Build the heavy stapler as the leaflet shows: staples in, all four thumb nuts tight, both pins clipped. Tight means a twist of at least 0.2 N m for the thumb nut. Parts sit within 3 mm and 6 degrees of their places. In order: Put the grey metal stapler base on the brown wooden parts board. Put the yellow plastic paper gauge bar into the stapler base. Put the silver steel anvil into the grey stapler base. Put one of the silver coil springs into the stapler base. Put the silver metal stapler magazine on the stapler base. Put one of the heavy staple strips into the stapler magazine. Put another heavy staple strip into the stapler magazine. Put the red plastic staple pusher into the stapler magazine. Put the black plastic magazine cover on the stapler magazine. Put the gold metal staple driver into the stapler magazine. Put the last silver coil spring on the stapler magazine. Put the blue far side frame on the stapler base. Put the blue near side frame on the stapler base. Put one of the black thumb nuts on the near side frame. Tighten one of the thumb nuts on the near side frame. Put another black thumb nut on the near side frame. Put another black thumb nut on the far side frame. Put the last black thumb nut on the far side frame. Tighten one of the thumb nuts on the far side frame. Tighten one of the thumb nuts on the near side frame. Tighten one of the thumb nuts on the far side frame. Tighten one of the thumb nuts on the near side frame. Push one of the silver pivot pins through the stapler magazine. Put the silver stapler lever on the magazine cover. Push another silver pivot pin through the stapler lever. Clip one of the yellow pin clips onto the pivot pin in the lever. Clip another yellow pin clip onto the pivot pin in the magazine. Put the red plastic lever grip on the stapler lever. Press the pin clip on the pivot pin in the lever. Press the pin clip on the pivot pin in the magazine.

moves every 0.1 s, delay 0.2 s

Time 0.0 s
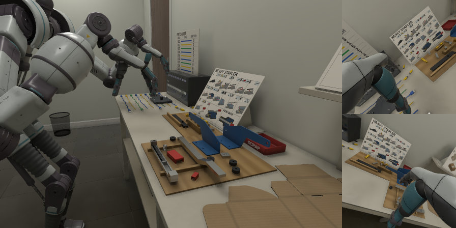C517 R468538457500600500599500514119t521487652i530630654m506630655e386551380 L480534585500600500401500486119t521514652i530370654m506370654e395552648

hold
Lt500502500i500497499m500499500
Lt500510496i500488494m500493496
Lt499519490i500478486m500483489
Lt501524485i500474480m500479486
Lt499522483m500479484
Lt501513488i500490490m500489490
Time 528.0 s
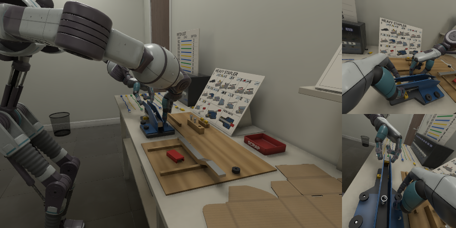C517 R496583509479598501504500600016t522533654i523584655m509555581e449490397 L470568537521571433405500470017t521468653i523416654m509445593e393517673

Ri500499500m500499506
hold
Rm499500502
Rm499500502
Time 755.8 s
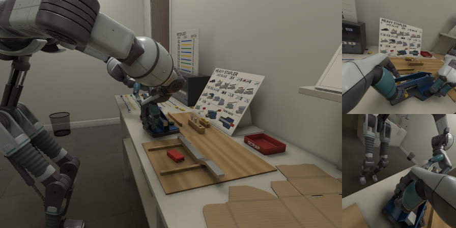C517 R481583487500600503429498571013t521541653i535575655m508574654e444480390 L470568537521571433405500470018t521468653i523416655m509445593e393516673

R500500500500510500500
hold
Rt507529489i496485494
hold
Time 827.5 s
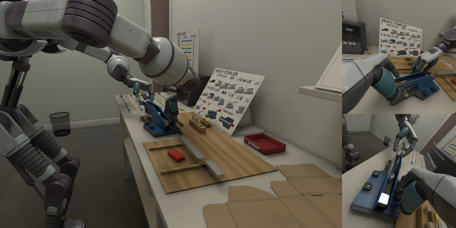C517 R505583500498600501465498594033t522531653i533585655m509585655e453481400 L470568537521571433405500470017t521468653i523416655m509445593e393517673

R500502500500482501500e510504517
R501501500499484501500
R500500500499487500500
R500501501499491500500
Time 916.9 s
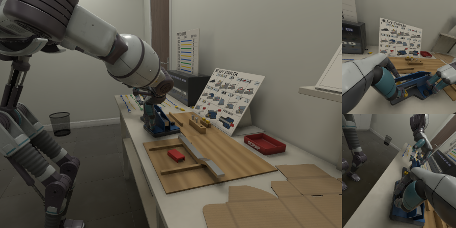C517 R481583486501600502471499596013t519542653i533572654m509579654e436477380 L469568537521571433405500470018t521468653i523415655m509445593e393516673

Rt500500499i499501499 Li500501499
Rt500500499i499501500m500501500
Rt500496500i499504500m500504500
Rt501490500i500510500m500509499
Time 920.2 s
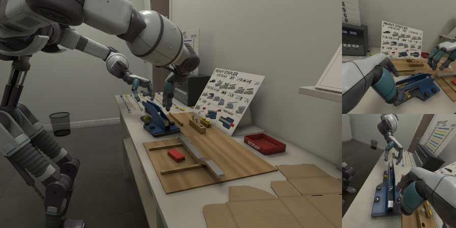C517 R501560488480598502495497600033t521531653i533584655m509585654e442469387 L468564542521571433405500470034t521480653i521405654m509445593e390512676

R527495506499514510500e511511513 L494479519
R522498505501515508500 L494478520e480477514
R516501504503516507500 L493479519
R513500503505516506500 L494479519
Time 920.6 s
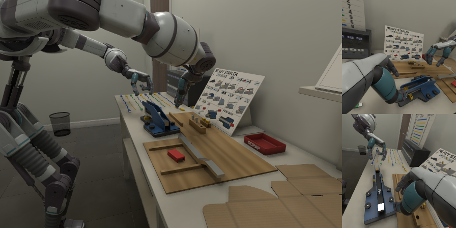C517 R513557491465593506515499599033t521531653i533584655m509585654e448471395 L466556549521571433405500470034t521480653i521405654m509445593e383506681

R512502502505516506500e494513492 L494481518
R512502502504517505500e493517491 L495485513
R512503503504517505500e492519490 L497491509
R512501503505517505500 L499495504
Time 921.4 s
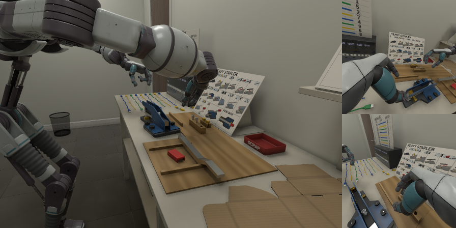C517 R524557494458584535558494582033t521531653i533584655m509585654e445482391 L463546558521571433405500470034t521480653i521405654m509445593e372496687

R511502504504517506500e493509493
R511501504505517506500
R511502503505517506500
R511502503504516505500
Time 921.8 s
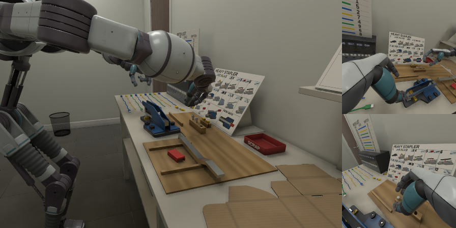C517 R528558496461578549575496566033t521531653i533584655m509585654e443485389 L463546558521571433405500470034t521480653i521405654m509445593e372496687

R510502503504515505500e495506496
R507502503503511504500
R505502501502507502500
R502501501501504501500
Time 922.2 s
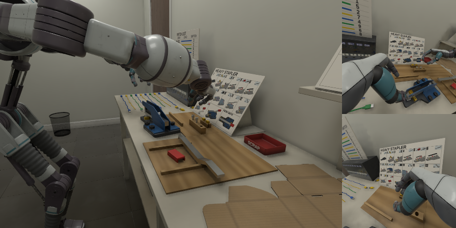C517 R533558498467571562588500548033t521531653i533584655m509585654e442487387 L463546558521571433405500470034t521480653i521405654m509445593e372496687

hold
hold
hold
Ri500501500
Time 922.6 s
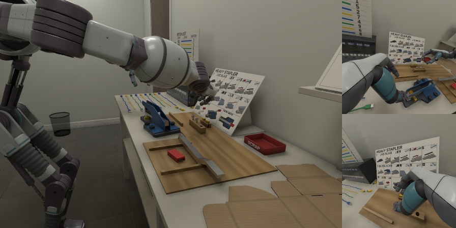C517 R534558499469570564590500543033t521531653i533584655m509585654e441488387 L463546558521571433405500470034t521480653i521405654m509445593e372495687

Rt500496502i500507502m500495498
Rt500482503i497522503m498480484
Rt500468502i493533501m498473463
Rt501465499i490536496m500476450
Rt500471496i491524495m501489457
Rm501496479
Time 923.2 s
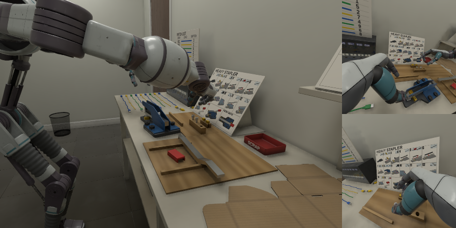C517 R534558499469570564590500543050t521515656i531605658m507566638e441488387 L463546558521571433405500470034t521480653i521405654m509445593e372495687

Rm501498492
Rm500500496
hold
hold
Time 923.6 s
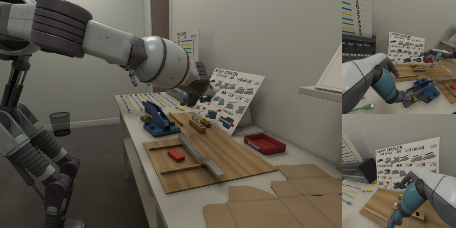C517 R534558499469570564590500543084t521487652i522629653m508554597e441488387 L463546558521571433405500470034t521480653i521405654m509445593e372495687

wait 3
R500501500t500506501i500499500
R500502500t501509501i500496501
R501503500t500512501i499493501
R501505500t500511500i500491501
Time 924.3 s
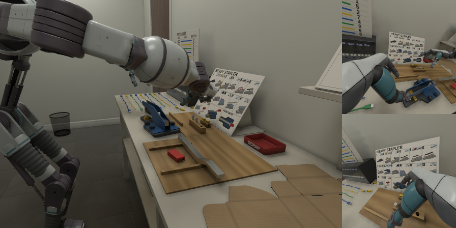C517 R534558499469570564590500543082t521489652i522628653m508555593e441488387 L463546558521571433405500470034t521480653i521405654m509445593e372495687

R501507500t500511500i500490501
R501508499t500511500i500490500
R502508499t500511500i500489500
R501510499t500512500i500489500
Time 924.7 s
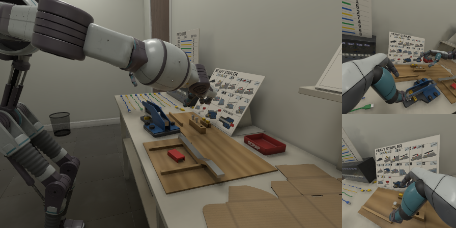C517 R534561499469570564590500543062t522503653i522617655m508555593e441489387 L463546558521571433405500470034t521480653i521405654m509445593e372495687

R501511499t500512500i500489500
R501512499t500511500i500489500
R501511499t500509500i500489500
R501512500t500508500i501489500
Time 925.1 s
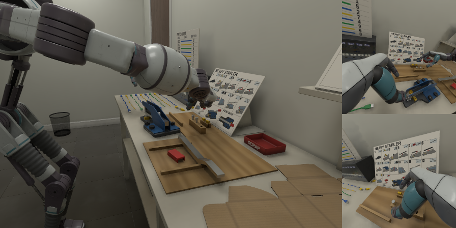C517 R535565498469570564590500543041t522517653i522603655m508555593e441492388 L463546558521571433405500470034t521480653i521405654m509445593e372495687

R501511500t500508500i501489500
R501511500t500508500i501488500
R501511499t500508500i501490500
R502509499t500501500i500497500m500500499
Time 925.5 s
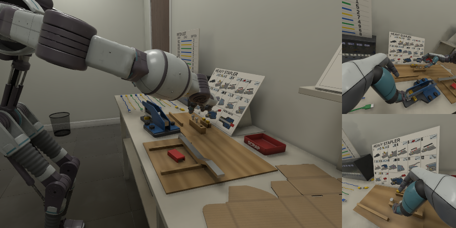C517 R535569498469570564590500543025t521527653i522590655m508554593e442495389 L463546558521571433405500470034t521480653i521405654m509445593e372495687

R502507500t500498500m501500500
R501506500t500500501i500499500
R500505500t500501500i500499500
R500503500t501507499i501494499m500500498e499506499
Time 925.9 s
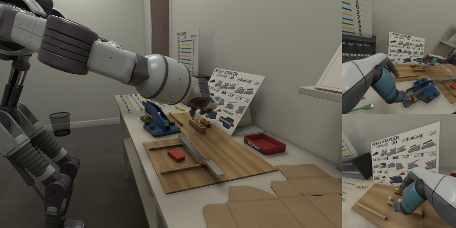C517 R536573498469570564590500543019t521530653i523585655m509555593e442498390 L463546558521571433405500470034t521480653i521405654m509445593e372495687

Rt500503499i500499500m499500500
Rt500503500i500498500
Rt500507499i500495499m500500498
Rt501512497i502489497m500499496
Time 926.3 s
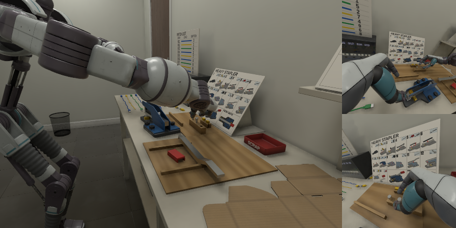C517 R536574498469570564590500543013t522534653i523581654m509554592e442500390 L463547558521571433405500470034t521480653i521405654m509445593e372496687

Rt500499500i500501500m500500501
hold
Rt499492502i498508502
hold
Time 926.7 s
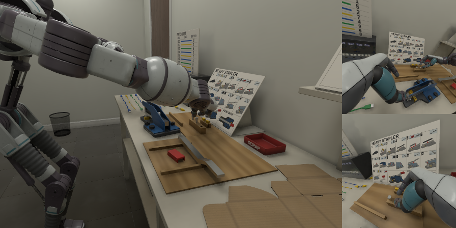C517 R536574498469570564590500543004t522540652i524576653m508554591e442500390 L463546558521571433405500470034t521480653i521405654m509445593e372496687

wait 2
R500501500
R500502499
R500505499
R500507498
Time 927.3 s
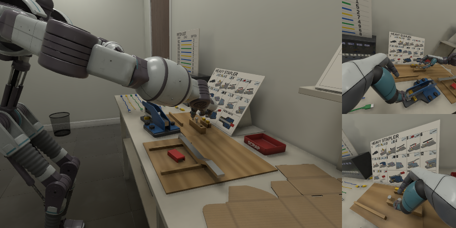C517 R536574498469570564590500543013t521535653i523582655m508554593e442500390 L463546558521571433405500470034t521480653i521405654m509445593e372496687

R500508499
R501507499
R500506500
R500505500
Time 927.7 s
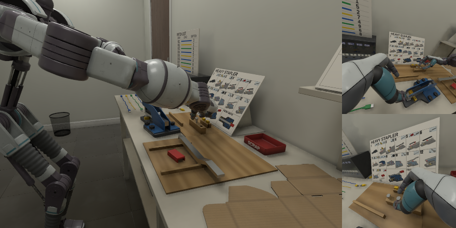C517 R536576497469570564590500543013t521535653i523582655m508554593e442501390 L463546558521571433405500470034t521480653i521405654m509445593e372496687

R500503500
R500502500
hold
R500501500
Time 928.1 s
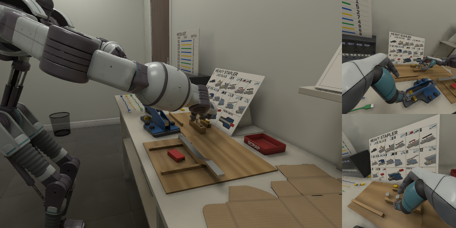C517 R536578497469570564590500543013t521535653i523582655m508554593e442503391 L463546558521571433405500470034t521480653i521405654m509445593e372496687

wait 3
Rt500504500i500497500
Rt500505500i501496500
Rt500505500
Rt500504500i501496500
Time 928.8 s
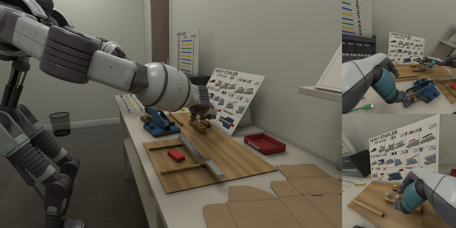C517 R536579497469570564590500543011t521536653i523581655m508554593e442503391 L463546558521571433405500470034t521480653i521405654m509445593e372496687

Rt500504500i500496500
Rt500504500i500496500
Rt500504500i500496500
Rt500501500i500499500
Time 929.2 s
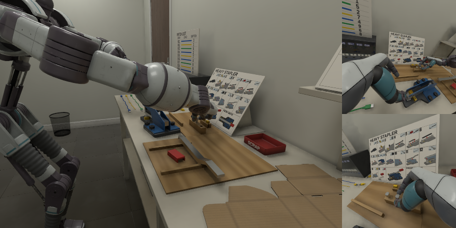C517 R536579497469570564590500543003t522541653i524576655m508554593e442503391 L463546558521571433405500470034t521480653i521405654m509445593e372496687

Rt500504499i501496499m500500498
Rt500507497i501493497m500499496
hold
Rt501509498i501492498m500500496
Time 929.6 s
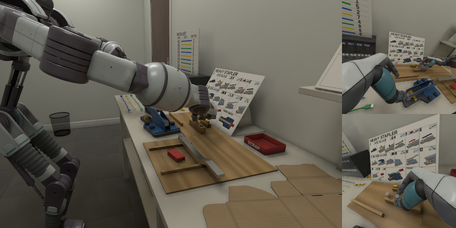C517 R536579497469570564590500543002t522542653i524575655m508555592e442503391 L463546558521571433405500470034t521480653i521405654m509445593e372496687

Rm500500496
Rm500500496
Rt501508498m500500496
hold
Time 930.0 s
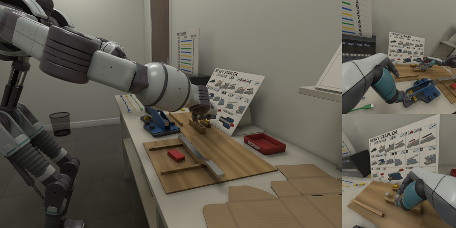C517 R536579497469570564590500543001t521543653i524574655m508554587e442503391 L463546558521571433405500470034t521480653i521405654m509445593e372496687

Rm500500496
hold
Rm500500496
hold
hold
